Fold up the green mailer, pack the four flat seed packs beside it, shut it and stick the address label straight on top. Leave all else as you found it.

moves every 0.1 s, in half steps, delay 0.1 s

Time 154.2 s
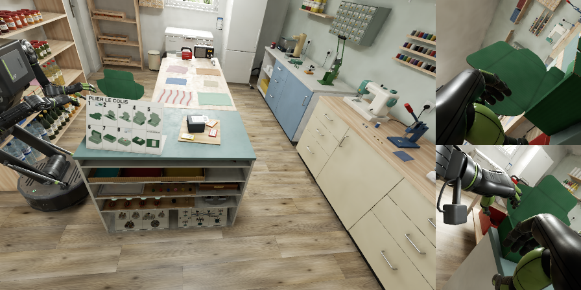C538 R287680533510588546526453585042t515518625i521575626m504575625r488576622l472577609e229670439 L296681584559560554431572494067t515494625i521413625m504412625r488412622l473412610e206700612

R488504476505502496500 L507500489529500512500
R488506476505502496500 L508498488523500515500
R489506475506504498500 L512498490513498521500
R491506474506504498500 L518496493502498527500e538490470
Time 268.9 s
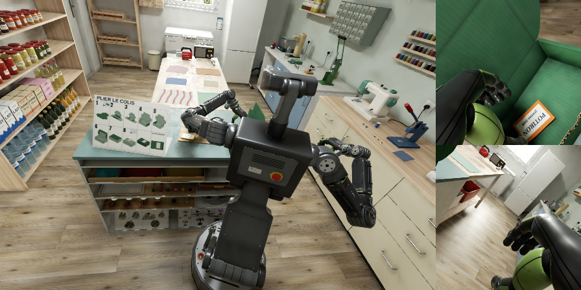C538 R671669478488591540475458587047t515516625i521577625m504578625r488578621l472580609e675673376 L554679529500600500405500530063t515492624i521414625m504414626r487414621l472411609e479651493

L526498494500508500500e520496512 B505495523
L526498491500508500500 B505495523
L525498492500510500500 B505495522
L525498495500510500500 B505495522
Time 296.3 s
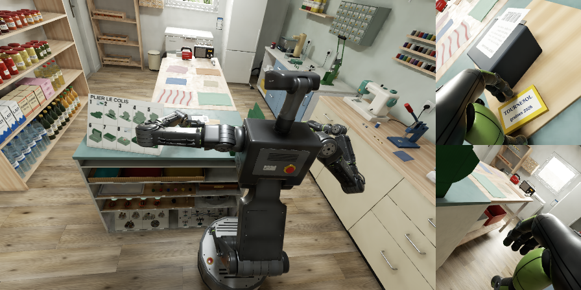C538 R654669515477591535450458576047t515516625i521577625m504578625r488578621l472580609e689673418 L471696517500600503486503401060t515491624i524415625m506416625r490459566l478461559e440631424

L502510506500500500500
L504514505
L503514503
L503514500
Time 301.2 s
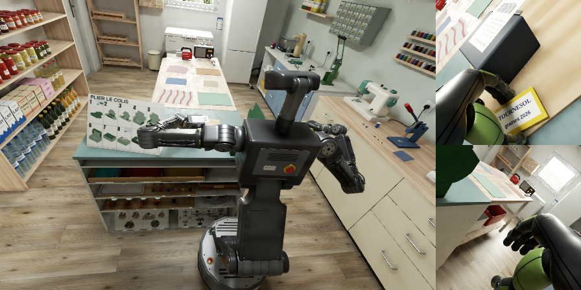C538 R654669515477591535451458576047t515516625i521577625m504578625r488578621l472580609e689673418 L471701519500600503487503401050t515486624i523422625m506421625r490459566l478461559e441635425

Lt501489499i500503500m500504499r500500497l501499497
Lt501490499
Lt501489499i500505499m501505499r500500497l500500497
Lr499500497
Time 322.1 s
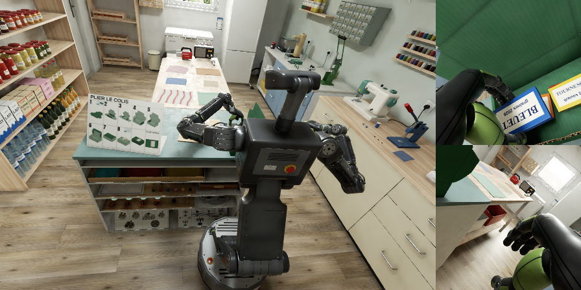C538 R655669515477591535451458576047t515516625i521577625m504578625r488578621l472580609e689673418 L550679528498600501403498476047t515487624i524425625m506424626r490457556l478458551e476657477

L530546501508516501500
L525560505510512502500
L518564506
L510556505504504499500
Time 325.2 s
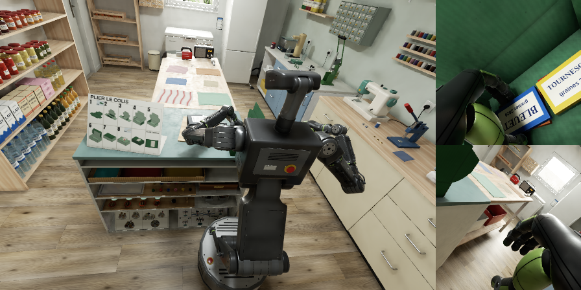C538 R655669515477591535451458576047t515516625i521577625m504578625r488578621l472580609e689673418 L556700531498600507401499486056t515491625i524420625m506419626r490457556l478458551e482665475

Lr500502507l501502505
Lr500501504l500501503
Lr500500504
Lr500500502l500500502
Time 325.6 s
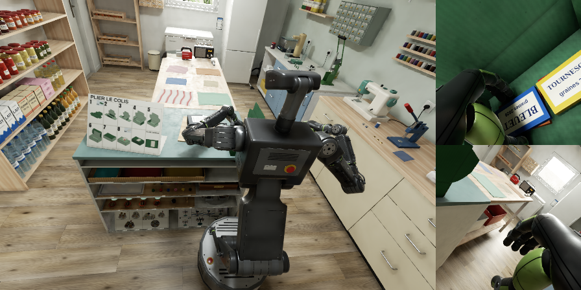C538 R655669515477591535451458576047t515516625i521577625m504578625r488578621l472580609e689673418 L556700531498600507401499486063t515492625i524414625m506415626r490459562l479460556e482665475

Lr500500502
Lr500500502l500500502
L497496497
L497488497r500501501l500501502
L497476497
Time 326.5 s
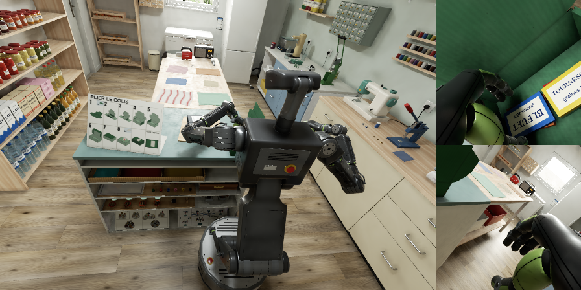C538 R655669515477591535451458576047t515516625i521577625m504578625r488578621l472580609e689673418 L555690530498600507401499486063t515492625i524414625m506415626r490460566l478461560e480662477

L487454490496494498500
L483456486494494500500
L480456483494492500500
L480462483494492500500
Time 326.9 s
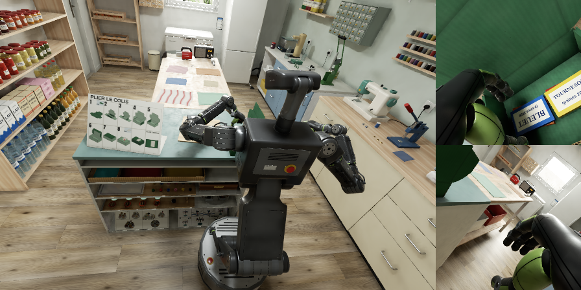C538 R655669515477591535451458576047t515516625i521577625m504578625r488578621l472580609e689673418 L552680527498600504402499481063t515492625i524414625m506415626r490460566l478461560e477658477

L480470486494494500500
L485476489496496498500
L491488492
hold
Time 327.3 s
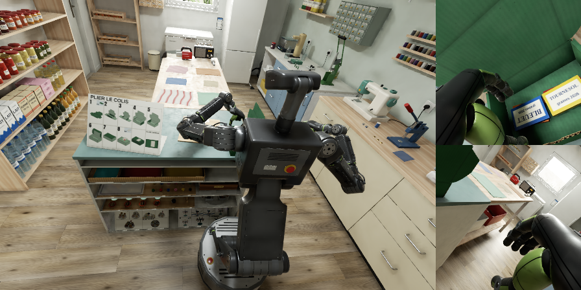C538 R655669515477591535451458576047t515516625i521577625m504578625r488578621l472580609e689673418 L549676525499600501403499477063t515492625i524414625m506415626r490460566l478461560e475656476

L499498498
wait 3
L496498498
L493498501 B498500498
L488498505500498500500 B496500494
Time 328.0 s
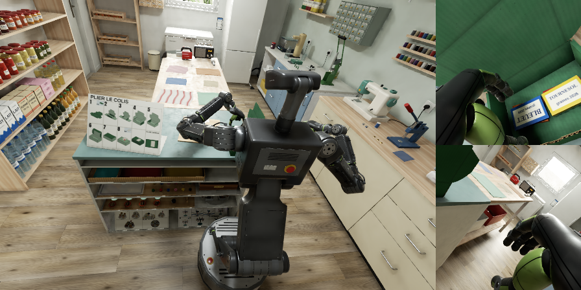C538 R655669515477591535451458576047t515516625i521577625m504578625r488578621l472580609e689673417 L549676525499600501403499478063t515492625i524414625m506415626r490460566l478461560e475656476

L484498506500496500500 B494500491
L479496510500494500500 B492500489
L475498514500494500500 B490500486
L472498513502494499500 B489500484
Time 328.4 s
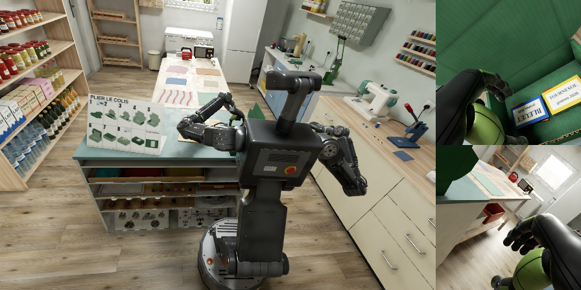C538 R658669510478591536453458578047t515516625i521577625m504578625r488578621l472580609e689673410 L549676525499600500403499477063t515492625i524414625m506415626r490460566l478461560e476655475

L469498516500492500500 B487501482
L466498519500492500500 B486501481
L464498520500492500500 B485500479
L462498520500492500500 B485500478
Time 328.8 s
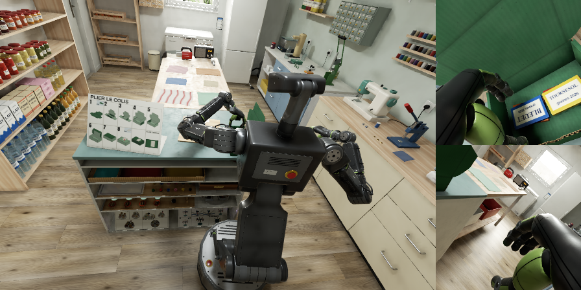C538 R663669499480591537457458580047t515516625i521577625m504578625r488578621l472580609e689673397 L549676525499600500403499477063t515492625i524414625m506415626r490460566l478461560e477655474

L463498521501492502500 B485500478
L463498521501492502500 B485501478
L463498521500490500500 B484501479
L463498521502490499500 B485500479
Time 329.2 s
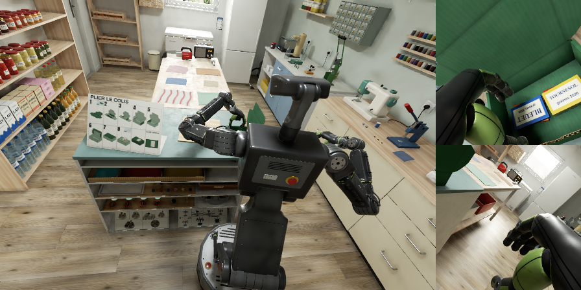C538 R669669486482591538463458583047t515516625i521577625m504578625r488578621l472580609e688673382 L549676525498600500403498478063t515492625i524414625m506415626r490460566l478461560e478653472

L463498518502492499500 B486500480
L469498519500494500500 B487500481
L473500518500494500500 B488500483
L476498515500494500500 B490500486
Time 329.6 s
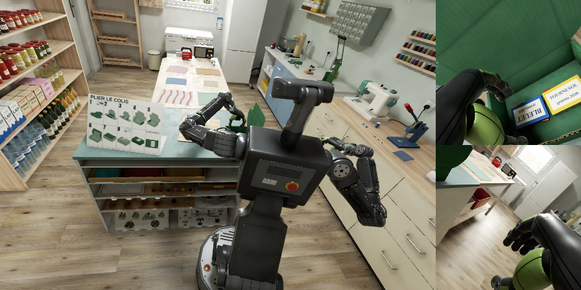C538 R673669474485591539468458585047t515516625i521577625m504578625r488578621l472580609e686673370 L549676525499600500403499478063t515492625i524414625m506415626r490460566l478461560e480653470

L478498511500494500500 B491501488
L481498508 B493501490
L487498506500498500500 B495500493
L493498504 B497500496
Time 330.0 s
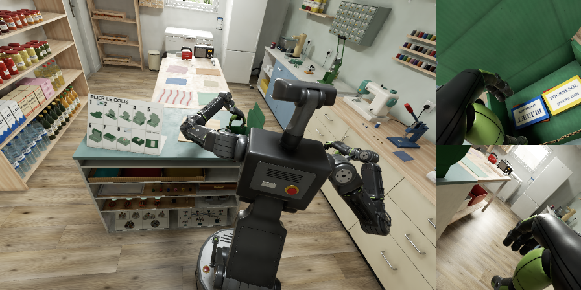C538 R675669467486591540471458586047t515516625i521577625m504578625r488578621l472580609e685673364 L549676525499600500403499478063t515492625i524414625m506415626r490460566l478461560e480652470

hold
hold
hold
hold
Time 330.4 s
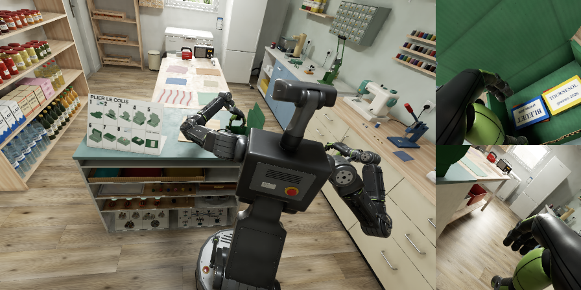C538 R676669466486591540471458586047t515516625i521577625m504578625r488578621l472580609e684673363 L549676525499600500402499478063t515492625i524414625m506415626r490460566l478461560e480652470

hold
R490496501495498504500 L498494501496496495500
R481494506492496509500 L498492507491492489500
R471492512488494513500 L499490514487486482500
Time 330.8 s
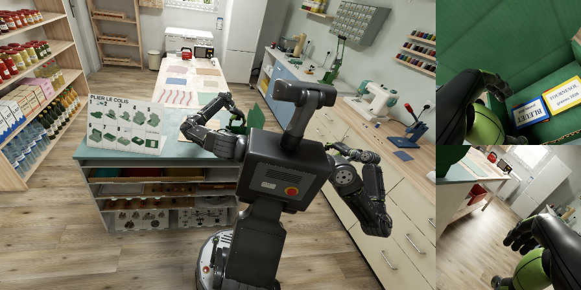C538 R674669466484591537471459587047t515516625i521577625m504578625r488578621l472580609e686672365 L549675526501600498403501476063t515492625i524414625m506415626r490460566l478461560e481652470

R463492516485492516500 L497486518485482479500
R459492514483492517500 L497484518483482477500
R458492509482492518500 L497486518483482477500
R458492509483492520500 L499488517482480476500
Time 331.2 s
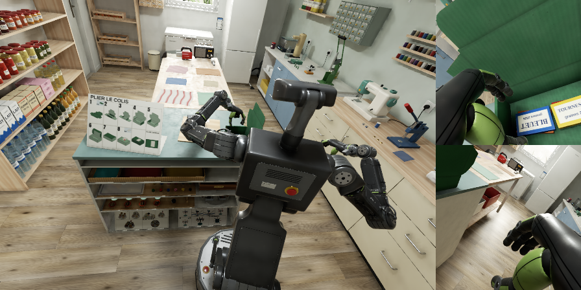C538 R666668469471592525471467590047t515516625i521577625m504578625r488578621l472580609e693666371 L550673530518598487408512463063t515492625i524414625m506415626r490460566l478461560e481654470

R460492508484492519500 L500486518482480476500
R458494507483492517500 L501486517483482477500
R457494505482490518500 L500488516483482477500
R457494505483490520500 L497490515482482476500
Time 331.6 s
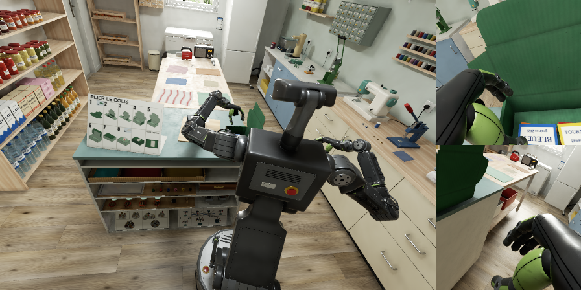C538 R656667471457590510469475592047t515516625i521577625m504578625r488578621l472580609e696662379 L551670534537590479418522448063t515492625i524414625m506415626r490460566l478461560e482656469

R459494504484492519500 L500490516483482477500
R459494504484492519500 L500490516483480477500
R459494501482492518500 L500492516482480476500
R459494498482492518500 L503494516483482477500
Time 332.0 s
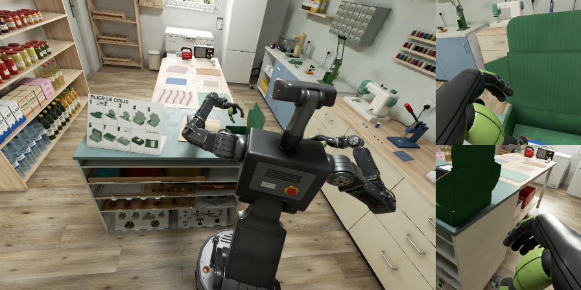C538 R647666471444583494465483592047t515516625i521577625m504578625r488578621l472580609e697663387 L552667537556578474431527433063t515492625i524414625m506415626r490460566l478461560e483659468

R460496500484492519500 L503496516483482477500
R459498498484492519500 L503496516483480477500
R458496494482492518500 L502494514482480476500
R458496491482492518500 L505494515482482476500
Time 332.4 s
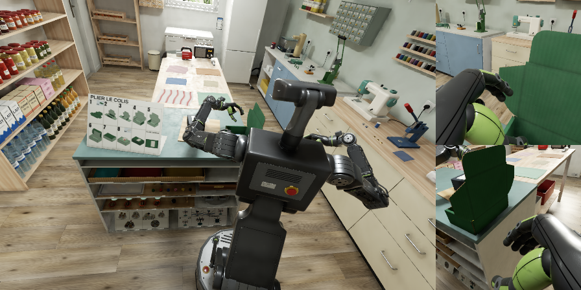C538 R638665471435574482462489592047t515516625i521577625m504578625r488578621l472580609e695665391 L553666541571566474444529422063t515492625i524414625m506415626r490460566l478461560e484662466

R458498491483492520500 L506496516483482477500
R459498493483492520500 L506496516483480477500
R461498491483490517500 L506496513482480476500
R458498488483490517500 L508496512482482476500
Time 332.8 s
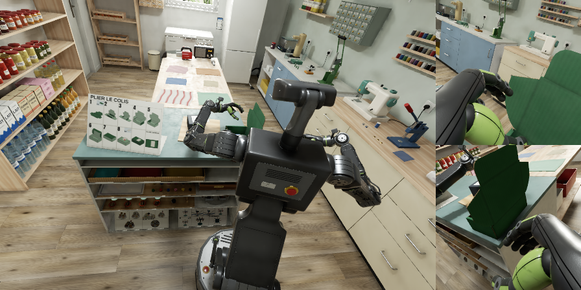C538 R628664469426558466456497590047t515516625i521577625m504578625r488578621l472580609e691670398 L555665546586546478464525410063t515492625i524414625m506415626r490460566l478461560e486668464

R456500488482492518500 L507498515483482477500e505516490
R456500488482492518500 L507498515483480477500
R457500487482492518500 L506498513483480477500
R456500485483492520500 L509498513483482477500
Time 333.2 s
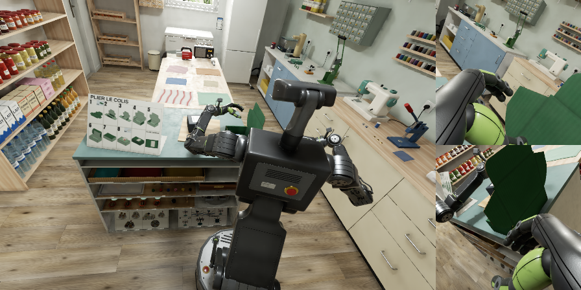C538 R618664466422542453450503587047t515516625i521577625m504578625r488578621l472580609e686674401 L557664550595527487481518403063t515492625i524414625m506415626r490460566l478461560e487672461

R456500485484492519500 L510498512482482476500
R457500484483492517500 L510498512482480476500
R459502483483492517500 L510498512483482477500
R464502483486494515500 L508498509487486482500
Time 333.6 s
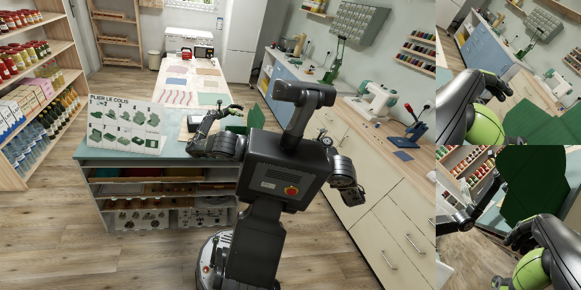C538 R609663463421524444444507582047t515516625i521577625m504578625r488578621l472580609e681680402 L559663553600508498498506400063t515492625i524414625m506415626r490460566l478461560e490676458

R476500487491496511500 L505498506491488487500
R488500492 L504498502
R497498497498498501500
hold
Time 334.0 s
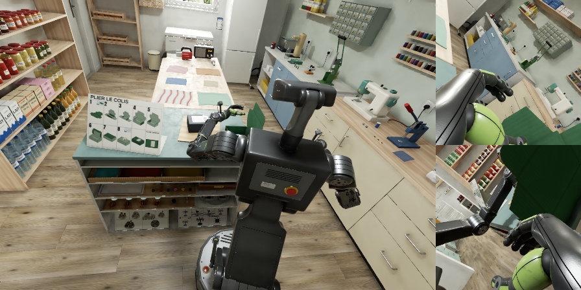C538 R604664460421516441441509580047t515516625i521577625m504578625r488578621l472580609e679682402 L560663555600500504504500400063t515492625i524414625m506415626r490460566l478461560e491677457

hold
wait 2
R500500497 L503498497
R502500496
hold
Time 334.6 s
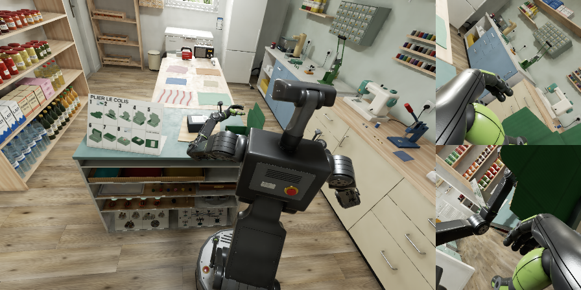C538 R604664460421515440441509580047t515516625i521577625m504578625r488578621l472580609e679681402 L560663555600500504504500400063t515492625i524414625m506415626r490460566l478461560e491677457

L500496497
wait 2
Lt502500501i498500500m498500499r499500502l501500502
Lt503505501m498500500
Lt503511499i498500500r499500503l499500502
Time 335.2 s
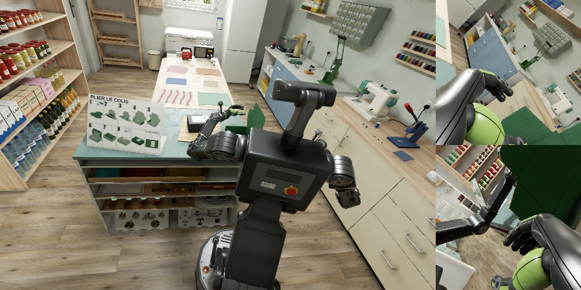C538 R604664460421515440441509580047t515516625i521577625m504578625r488578621l472580609e679681402 L561663555600500504504500400063t516493625i523414625m505415625r490460567l479461561e491677457

Lt502512499r499500503l500500502
Lt501512498l500500502
Lt500508499r499500503l500500502
Lt499508498l500500502
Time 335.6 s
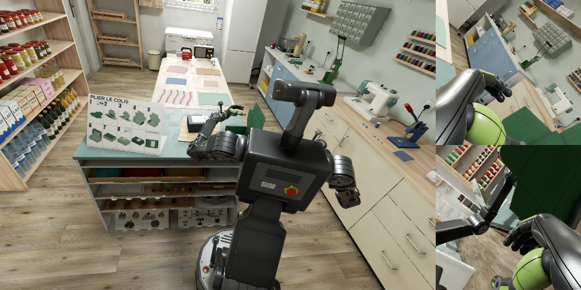C538 R604664460421515440441509580047t515516625i521577625m504578625r488578621l472580609e679681402 L561663555600500504504500400077t519507624i521414625m504415626r489460570l478462563e491677457

Lt499507498r500499503l500500502
Lt499507498r500499503l500500502
Lt499506498l500500502
Lt500506498r500499503l500499502
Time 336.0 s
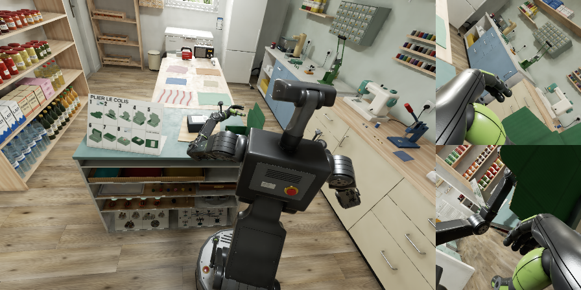C538 R604664460421515440441509580047t515516625i521577625m504578625r488578621l472580609e679681402 L561663555600500504504500400086t518516622i521414625m504415626r488460574l478462566e491677457

Lt500506498r500499503l500499502
Rt501508500i500508500m500492500r500493500l501493500 Lt500506498r500499503l500499502
Rt501510500i499510501m499493502r498494502l499489501 Lt499505498r500499503l500499502
Rt501509500i500514500m500487496r499487497l499487500 Lr500499503l500499502
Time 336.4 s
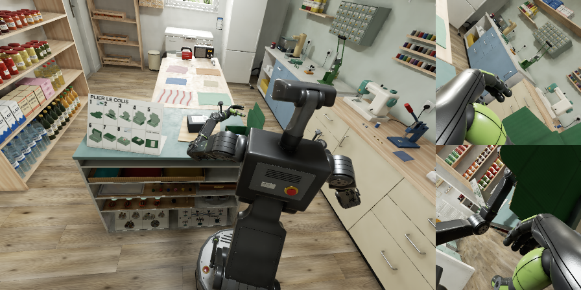C538 R604664460421515440441509580043t516520625i521582625m504574625r488574622l472576609e679681402 L561663555600500504504500400090t518520620i521414625m504415626r488459578l478461569e491677457

Ri501514499m501487496r500487496l500488499 Lt499504498r500499503l500499502
Ri502514498m502487495r501487496l502488498 Lt500504498r500499503l500499502
Ri502514497m501488494r501488495l503489497 Lt500505498r500499503l500499502
Ri502514496m501488493r501488494l504489497 Lr500499503l500499502
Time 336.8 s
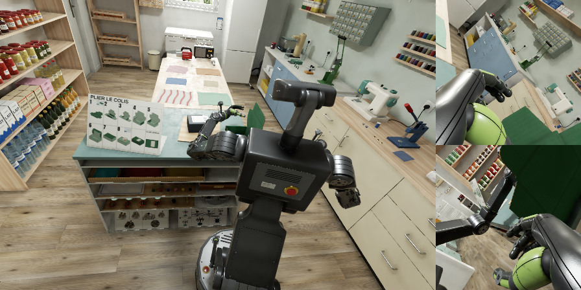C538 R604664460421515440441509580038t516526625i522600624m505558621r487559618l473560608e679681402 L561663555600500504504500400094t517523618i521414625m504415626r488457582l478459571e491677457

Ri501514495m500489493r502489494l504490496 Lr500498503l500499502
Ri501513494m500490492r502489493l504490495 Lt499505498r500498503l500499502
Ri501513494m500490492r502490492l504491495 Lt499504498r500498503l500499502
Ri501513493m500491491r501490492l503491494 Lr500498503l500499502
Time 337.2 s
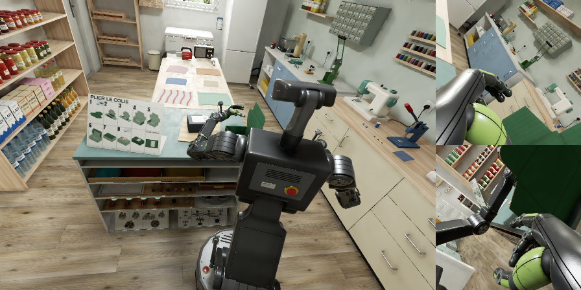C538 R604664460421515440441509580039t516526625i524618618m505543610r489543609l478546602e679681402 L561663555600500504504500400092t517522619i521414625m504415626r488455586l477458574e491677457

Ri501510493m500491491r501491491l503491494 Lt499504498r500498503l500499502
Rm500492490r501492491l504492493 Lt500504498r500498503l500499502
Ri500505496m500493490r501492491l504493493 L500498497t500505497r500494507l499496506
R495500497m500494490r501493490l504493492 L507500496r500493507l499495506
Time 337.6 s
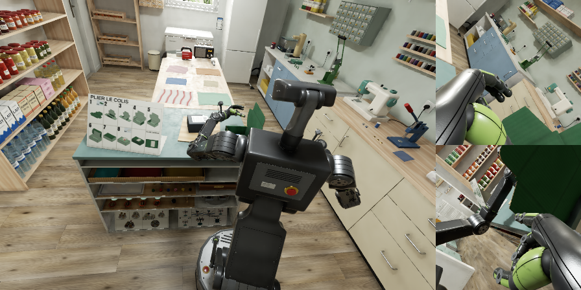C538 R604664460421515440441509580038t516526625i525627613m505532598r491532598l480535595e679681402 L561663555600500504504500400095t517525618i521414625m504415626r488453590l477457577e491677457

R490502495m500495491r501494490l504494492 L515500495r500493507l499495506
R488502495i501505496m500498493r501495490l504496493 L517500496r500492506l499494506
R488500495i501505496m500500495r500497492l504498494 L517500496r500492506l500494505
R488500495i501505496m500501496r500499494l503499495 L519502494r499491506l500493505
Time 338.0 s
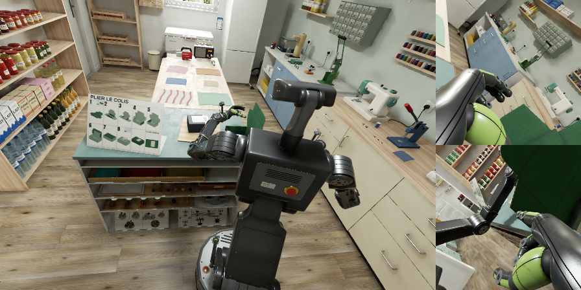C538 R602664460421515440441509580039t516526625i525633608m505527587r492524585l482528585e678682402 L564664555600500504504500400096t517528616i521414625m504415626r488443599l476449585e493678458

R489500496i500505496m500501496r500500495l503500496 L517500496r499491505l500493505
R495500497i500504496m500501496r500500495l503500496 L510498497r499490505l499492504
Ri500503496m500501496r499501496l503500496 L503498497r500490504l499492504
Ri500503497m500501496r499501496l502500496 Lr500489503l499492503
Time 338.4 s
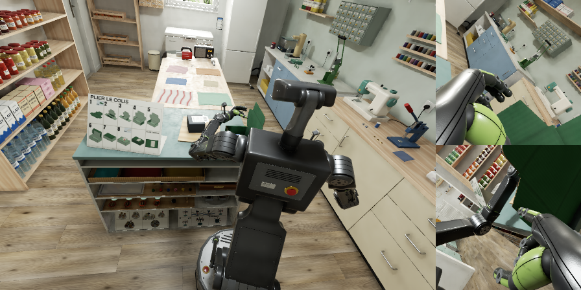C538 R601665459421515440441509580042t516526625i526638603m505528582r493524579l482527580e678683402 L567664554600500504504500400096t517529616i521414625m504415626r487432606l476441591e494678458

Ri501503497m500501496r499501496l502501496 Lr500489503l499491503
Rm500502496r499502496l502501496 Lt500501500r500505503l499504502
Ri500501499m500502497r500502497l502501496 Lr500505503l500505502
Rm500502497r500502497l502501496 Lt499501499r501499503l502504502
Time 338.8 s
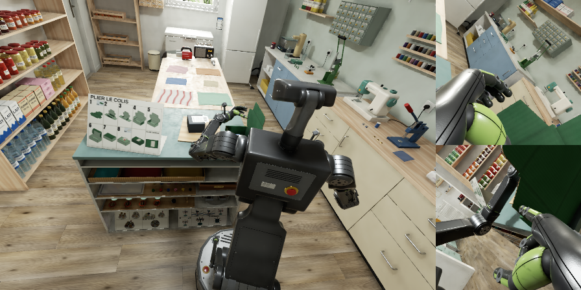C538 R601665459421515440441509580044t516526625i526641600m505530576r492526573l482527575e678683402 L567664554600500504504500400096t517526617i521414625m504415626r487425611l474436595e494678458

Rm500502496r499502497l502501496 Lr500488502l503497502
Rr499502497l502501496 Lr499488502l500490502
Rm500502497r499502497l502501496 Lr499488501l498490502
Rm500502497r499502497l502501496 Lr499487500l497490502
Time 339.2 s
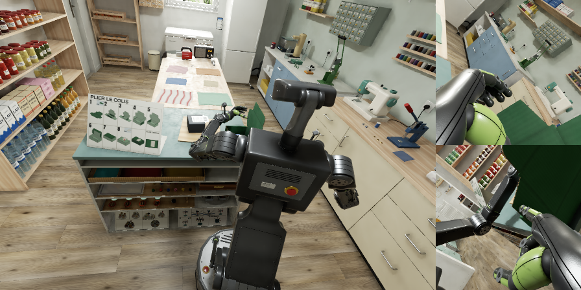C538 R601665459421515440441509580045t516526625i526641600m505532572r492528569l482528571e678683402 L567664554600500504504500400096t516528616i521414625m504415626r487416614l476433598e494678458

Rm500502497r499502497l501501496 Lr499487499l498490501
Rm500503497r499503497l501501496 Lr499487499l498490500
Rm500503497l501501496 Lr499487498l498490500
Rm500503497r500503498l501502496 Lr499488497l498490499
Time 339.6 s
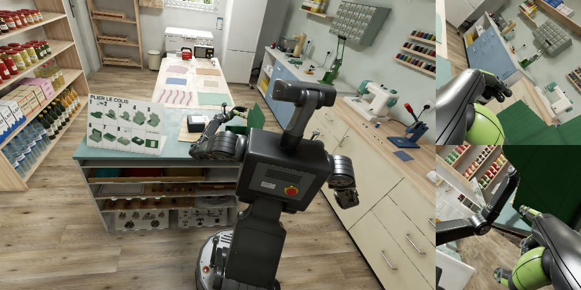C538 R601665459421515440441509580047t516526625i526641600m505536568r491531564l481530566e678683402 L567664554600500504504500400096t516528615i521414625m504415626r486397614l472418599e494678458

Rm500503497r500503498l501502497 Lr499490498l498490498
Rm500503498r499503498l501502497 Lr499493499l498490498
Ri501504495r499503498l500502497 Lr500495500l498491498
Rr499503498l500502497 Lr500495500l498493498
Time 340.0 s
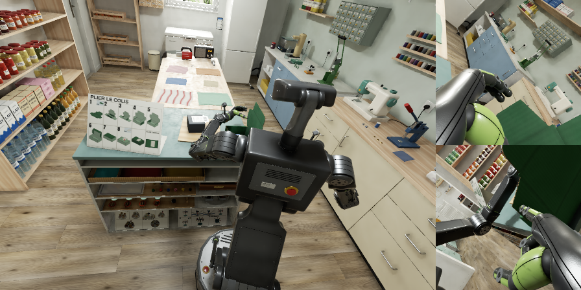C538 R601665459421515440441509580049t516526625i526641600m505540564r491535561l481532562e678683402 L567664554600500504504500400096t516528615i521414625m504415626r485385611l470405598e494678458

Ri501504495l500502497 Lr500495499l499494499
Rr500501499l500502497 Lr500495499
Rl500502497 Lr500495499l499496500
Rl500502497 Lr499496499l499496499
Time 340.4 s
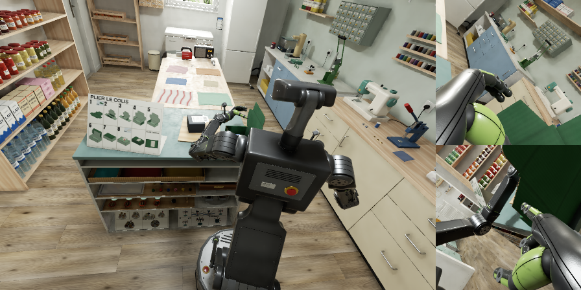C538 R601665459421515440441509580052t516526625i527645595m505540564r490538559l480534558e678683402 L567664554600500504504500400096t516529615i521414625m504415626r485379611l468398596e494678458

Rl500502498 Lr499496499l499496499
Rl500502498 Lr499496499l499496499
Lr500496499l499497499
Lr500496498l499497499
Lr500496498l499497499
Lr500496498l499497499
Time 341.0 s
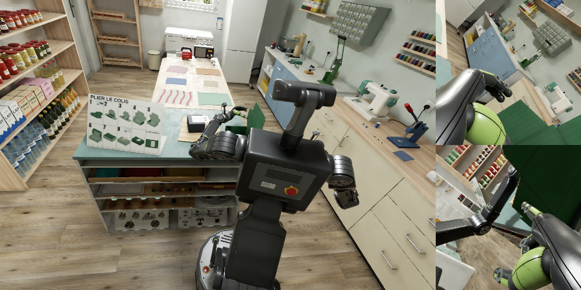C538 R601665459421515440441509580052t516526625i527646594m505540564r490538559l479537554e678683402 L567664554600500504504500400096t516528616i521414625m504415626r484369607l466389594e494678458

Lr500497499l499497499
Lr500497498l499497498
R497498497 L504498499r500496498l499496498
R493498495 L509498498500502500500
